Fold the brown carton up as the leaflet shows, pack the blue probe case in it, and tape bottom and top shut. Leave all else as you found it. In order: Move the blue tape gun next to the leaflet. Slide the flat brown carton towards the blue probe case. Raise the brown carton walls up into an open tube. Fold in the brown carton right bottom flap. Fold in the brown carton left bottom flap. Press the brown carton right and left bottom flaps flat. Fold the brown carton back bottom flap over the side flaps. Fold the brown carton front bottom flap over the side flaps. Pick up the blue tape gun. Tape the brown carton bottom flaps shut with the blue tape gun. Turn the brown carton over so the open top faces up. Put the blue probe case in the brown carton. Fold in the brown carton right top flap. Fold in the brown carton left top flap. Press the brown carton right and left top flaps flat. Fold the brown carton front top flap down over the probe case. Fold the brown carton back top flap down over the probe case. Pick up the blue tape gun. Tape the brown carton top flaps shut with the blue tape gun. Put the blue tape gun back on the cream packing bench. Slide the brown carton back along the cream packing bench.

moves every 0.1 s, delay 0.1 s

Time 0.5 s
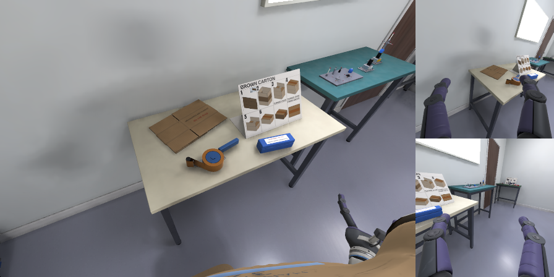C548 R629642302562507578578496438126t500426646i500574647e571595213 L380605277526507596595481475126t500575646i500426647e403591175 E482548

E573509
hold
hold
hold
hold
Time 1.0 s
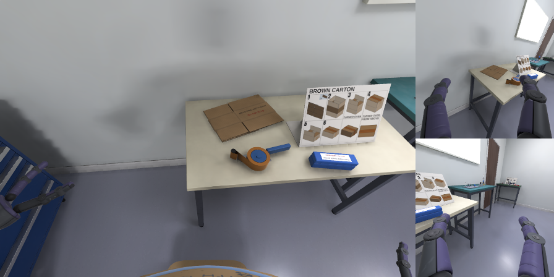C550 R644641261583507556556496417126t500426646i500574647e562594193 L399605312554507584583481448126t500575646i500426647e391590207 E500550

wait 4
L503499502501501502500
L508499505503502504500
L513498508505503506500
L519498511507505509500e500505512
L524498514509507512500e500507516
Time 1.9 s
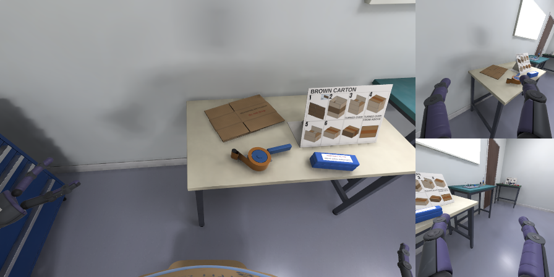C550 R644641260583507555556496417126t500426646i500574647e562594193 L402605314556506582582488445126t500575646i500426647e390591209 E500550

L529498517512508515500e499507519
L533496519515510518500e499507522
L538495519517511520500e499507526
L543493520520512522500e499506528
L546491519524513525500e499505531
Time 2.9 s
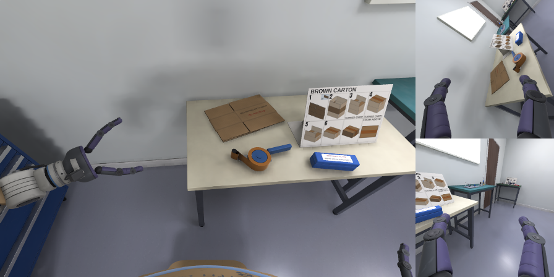C550 R644642260583507555556496417126t500426646i500574647e562594192 L446599332583509555522585453126t500575646i500426647e390596239 E500550

L547491503543521533500
L544494500545523533500
L538496499547524533500
L532499498548525533500
L527502498550527534500e499476538
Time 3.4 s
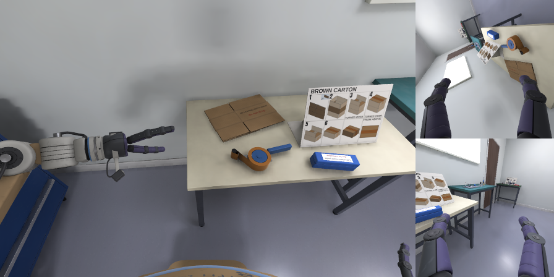C550 R644641260583507555556496417126t500426646i500574647e562594192 L471596333590527533461585536126t500575646i500426647e390590261 E500550

L520504498550529534500e498472536
L512506499550531534500e498470534
L505507501548531534500e498470530
L498507504545531534500e499469528
L492507507542532533500e499468525
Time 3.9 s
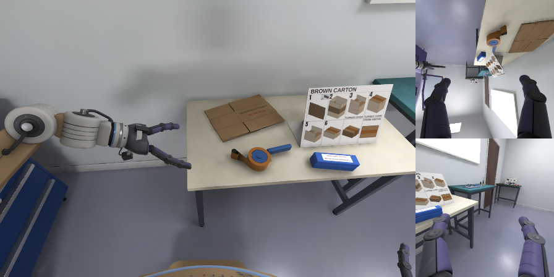C550 R644642260583507555556496417126t500426646i500574647e562594192 L479600333579556525476491597126t500575646i500426647e389576279 E500550

L487506509539532532500e499469520
L482505511536531532500e499469517
L478503512533530532500e499469515
L476501512529528531500e498471512
L475499513525526530500e499473510
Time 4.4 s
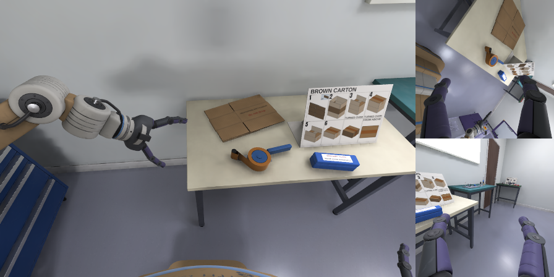C550 R644642260583507555556496417126t500426646i500574647e562594192 L471605339554577534552437558126t500575646i500426647e387560289 E500550

L475497513522524528500e500475508
L476495513519522526500e499477506
L477495511515519524500e500480505
L479494510512516521500e501482504
L482494508510513518500e500485503
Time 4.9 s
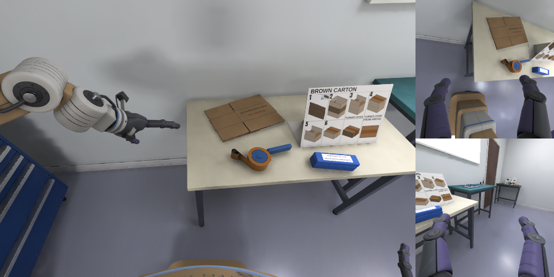C550 R644642260583507555556496417126t500426646i500574647e562594192 L457604347531583547593463503126t500575646i500426647e386547293 E500550

L485495506508510514500e499488501
L488495504506508511500
L493496502504505507500
L497498501502502503500
L499498500
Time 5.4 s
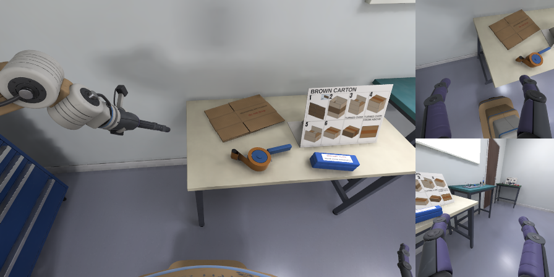C550 R644642260583507555556496417126t500426646i500574647e562594192 L449602351520582554598488482126t500575646i500426647e386541293 E500550

hold
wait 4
L501498498
L501497498
hold
hold
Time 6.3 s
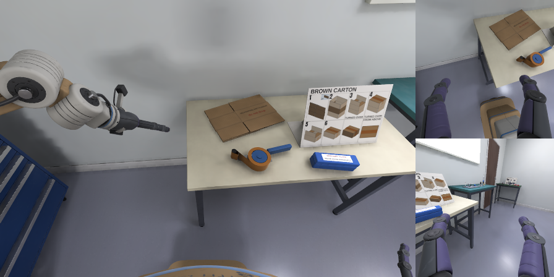C550 R644642260583507555556496417126t500426646i500574647e562594192 L449602351520582554598489481126t500575646i500426647e386541293 E500550

L500499498
R499500501500499500500t500504500i500496500
R488502516498492501500t500512500i500488500 L500499497500500501500
R474505533497483503500 L500500496500501501500
R467506542496479503500t500510499i500489499 L501500495
R466506543496478503500t500507500i500490500 L501501495500501501500
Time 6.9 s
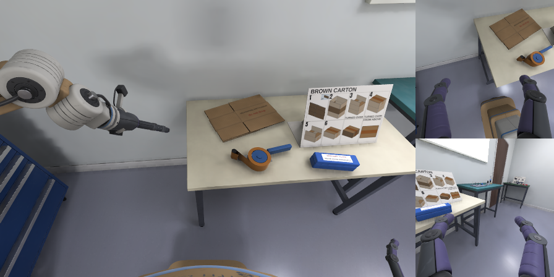C550 R636644270573511568568495427109t500437646i500562647e566593190 L449602350520582554598489481126t500575646i500426647e386541293 E500550

R465504542496477502500t500506500i500489500 L500501495
R463502540496476499500t500505500i500488500 L500500495500501501500
R461500538497474496500t500506500i500489500 L500500495
R460497536499472493500t500507500i500489500 L500500495501501501500
R459495534499472492500t500508500i500488500 L500501495501502501500
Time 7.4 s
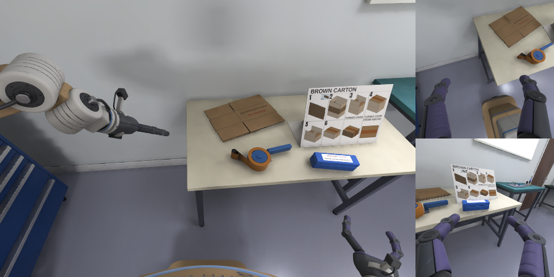C550 R617646291542516589591490459086t500445646i500548647e576593190 L449603348519582554597491479126t500575646i500426647e385541293 E500550

R458494532500472491500t500508500i500488500 L500500496
R455493530502470486500t500508500i500495500e541500520 L500500496500501500500
R453492528504469482500t500508500i500495500 L500500495
R454492525505468479500t500508500 L500501495500501501500
R453492522507468478500t500502500i500498500 L500501495
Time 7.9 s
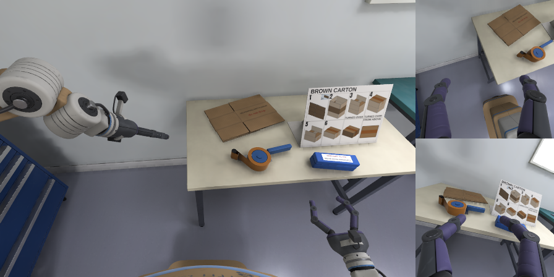C550 R592643309494510599594468509062t500457646i500536647e595593199 L449604346520582554597492477126t500575646i500426647e384542292 E500550

R456492518509469477500t500505499i500489498 L500500495500501501500
R459493514510470475500t500503500i500499500 L499500495
R462495510511471474500t500505500 L499500495501501501500
R465496508513473475500 L500501495501502501500
R468498507514473474500 L500501495
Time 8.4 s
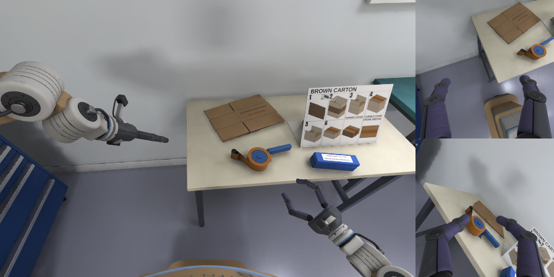C550 R567640318446509584555429543050t500464646i500531646e612591218 L448605344519582554597494475126t500575646i500426647e384542292 E500550

R470500506514473473500t500501500 L499500495500501500500
R474502504515475474500 L499500495500501501500
R477502503516475474500 L500500495
R480504503516476473500 L500500495500501500500
R482505504517476473500 L499501495500501501500
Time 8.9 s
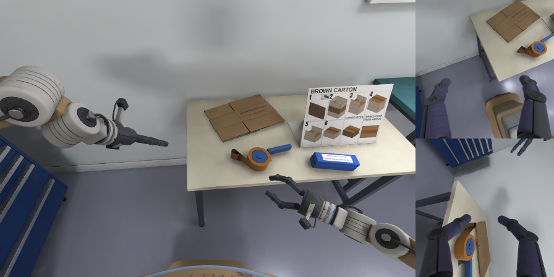C550 R551641320420523556495405531050t500466646i500533647e620586239 L448606342519582554596495473126t500575646i500426647e384543291 E500550

R485506504517476473500 L499501494500501501500
R488507504516476474500 L500500495
R491508505516477474500 L500500495501501500500
R493509506517477474500 L499500495501502501500
R495509506517477474500 L499500495
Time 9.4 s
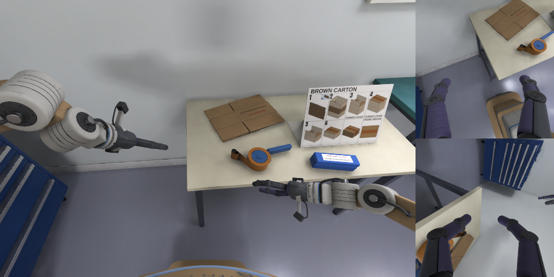C550 R543648323420553529441421482050t500466646i500533647e620579260 L448607340519582554596497471126t500575646i500426647e383543290 E500550

R498508507516477473500 L499500495500501501500
R501508510515476472500 L500501495
R503508511514477473500 L500501495500501500500
R505507512514478473500 L500500495500501500500
R507506513514477472500 L499500495500501501500
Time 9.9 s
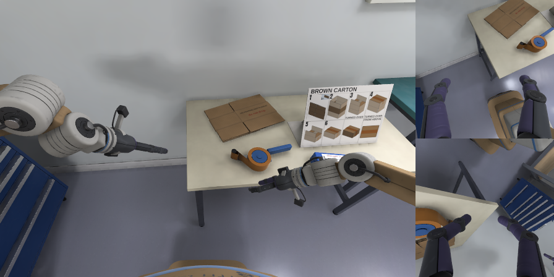C550 R544653327441578519430462439050t500466646i500533647e615574273 L448608338519582554595498469126t500575646i500426647e383544290 E500550

R509505514512477471500 L500500494
R511504515510478471500 L500500495501501501500
R512502517509478470500 L500500495
R514500518508478469500 L500501495500501501500
R515499518508478468500 L500501495500502501500
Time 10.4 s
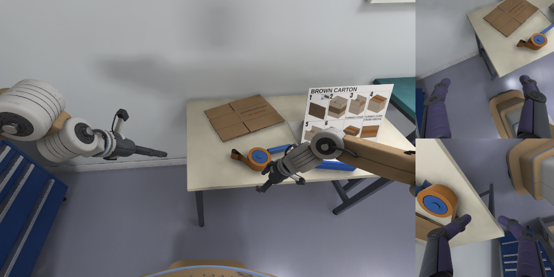C550 R551657336480596521457510410050t500466646i500533647e603569288 L448608336519582554595500468126t500575646i500426647e383544290 E500550

R514499517508480470500 L500500495
R509498511505487480500 L500499495
hold
hold
hold
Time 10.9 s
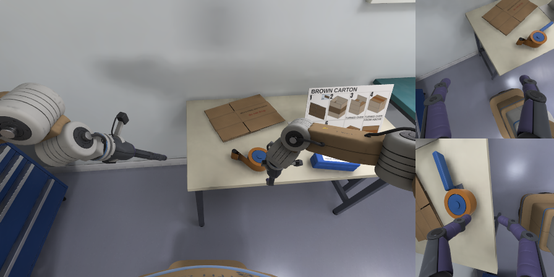C550 R558657343512595529493530405050t500466646i500533647e590565296 L448609334519582554594500466126t500575646i500426647e383544290 E500550

hold
hold
R500499497
hold
hold
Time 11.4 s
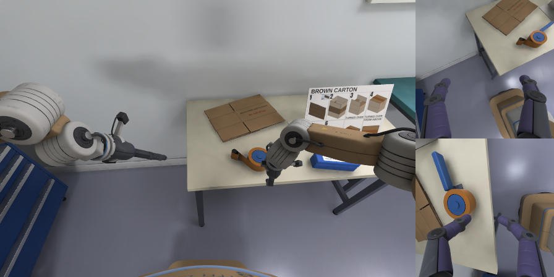C550 R558657343512595529493530405050t500466646i500533647e590565296 L448609334519582554594500466126t500575646i500426647e383544290 E500550

hold
B501498501
B502491506
B505480513
B509469520
B512458527
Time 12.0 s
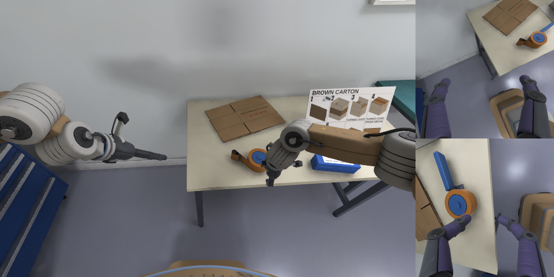C550 R559657343513595529493530405050t500466646i500533647e594566298 L449609334519582554594500466126t500575646i500426647e387544290 E500550

B514450532
B516444536
B517440539
B518438540
R500498498 B518438540
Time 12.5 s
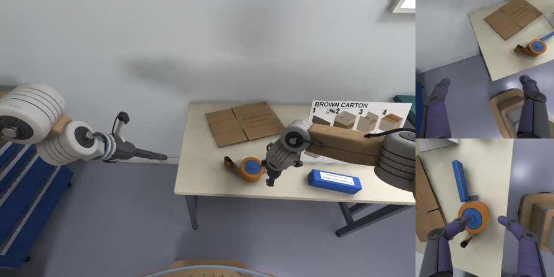C550 R558657343512595529493530405050t500466646i500533647e590566296 L449609334519582554594500466126t500575646i500426647e383544290 E500550

B518439540
B516444537
B514449533
B512458527
B509467521
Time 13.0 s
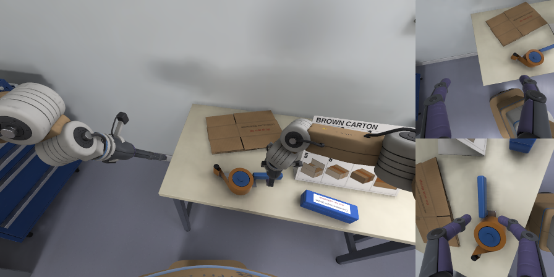C550 R557657343512595529493530405050t500466646i500533647e589565296 L448609334519582554594501466126t500575646i500426647e382544289 E500550

L498499499 B505479513
B503490507
hold
hold
hold
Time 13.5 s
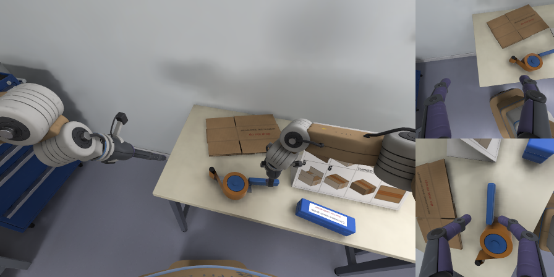C550 R557657342512595529493530405050t500466646i500533647e590565296 L448609334519582554594500466126t500575646i500426647e383544289 E500550

hold
hold
hold
hold
R498512504 L502499499
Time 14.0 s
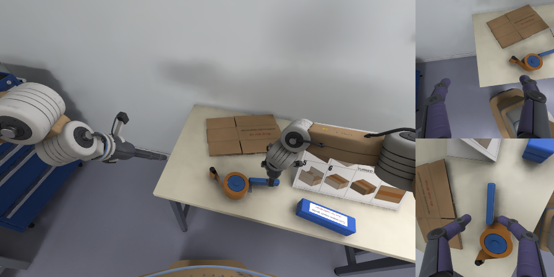C550 R558657343512595529493530405050t500466646i500533647e590566296 L448609334519582554594500466126t500575646i500426647e383544290 E500550

R497523508 L505499500501501499500
R498516506
L502498499500500500500
hold
R501499498
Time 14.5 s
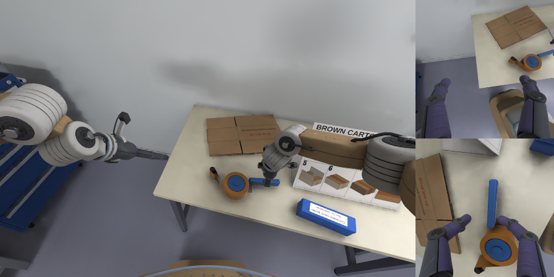C550 R557664345512595529493530405050t500466646i500533647e586568296 L450609335520582554594500465126t500575646i500426647e384545290 E500550

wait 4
R501498499
hold
hold
R501515499t500505500i500495500
R500530499
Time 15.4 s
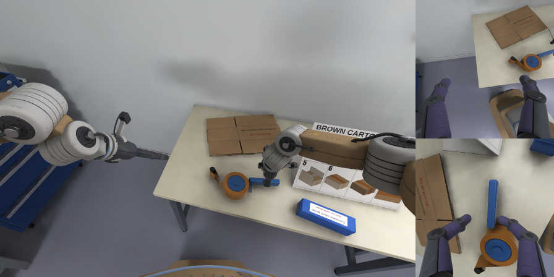C550 R557664345512595529493530405050t500466646i500533647e586569296 L450609335520582554594500466126t500575646i500426647e384545290 E500550

R500530498t500505500i500495500
R500526498t500503499i500495499
R500523499t500507498i500489497
R500521499t500501500i500499500
R500511498
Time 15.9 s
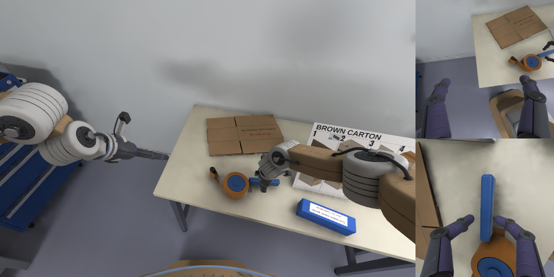C550 R557680346512595529493530405035t500473645i500525646e576576292 L450609335520582554594500466126t500575646i500426647e384545290 E500550

hold
hold
hold
Ri500501500
hold
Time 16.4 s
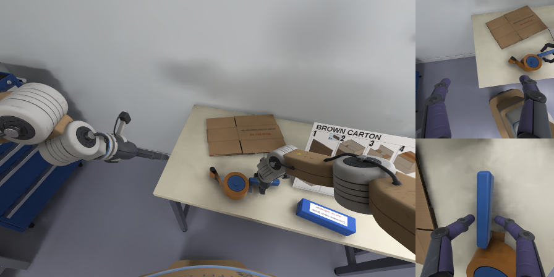C550 R557683346512595529493530405037t500473646i500527647e573578291 L450609335520582554594500466126t500575646i500426647e384545290 E500550

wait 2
Rt500505500i500495500
hold
Ri500495500
Rt500505500i500495500
Ri500495500
Rt500504500i500495500
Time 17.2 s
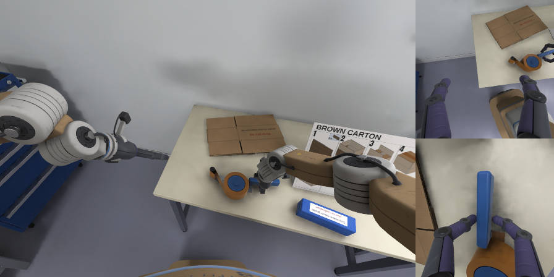C550 R557683346512595529493530405027t500478646i500522647e573578291 L450609335520582554594500466126t500575646i500426647e384545290 E500550

Rt500505500i500495500
Rt500504499i500493498
R501498498t500513495i500481492
R501498498t500520490i500469484
Rt500522489i500467482
Rt500523489i500466482
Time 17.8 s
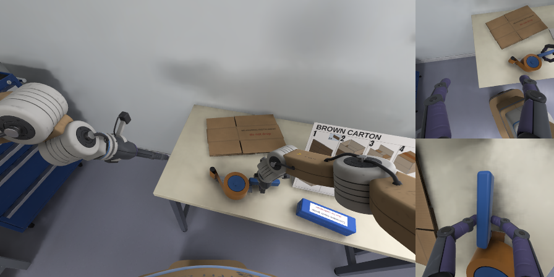C550 R557683345512595529493530405017t500483645i500517646e574578291 L450609335520582554594500466126t500575646i500426647e384545290 E500550

Ri500467483
hold
hold
R497482494501499503500
R493466489501498505500
R491459488501498506500
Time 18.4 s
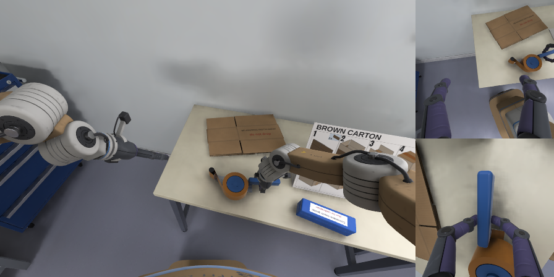C550 R556678344509595530493531405016t500485645i500518646e578577292 L450609335520582554594500466126t500575646i500426647e384545290 E500550

R488460488500498506500t500519491i500465481
R485460489500498506500
R482461490500498506500i500464480
R480464490499499506500
R477465491499499506500
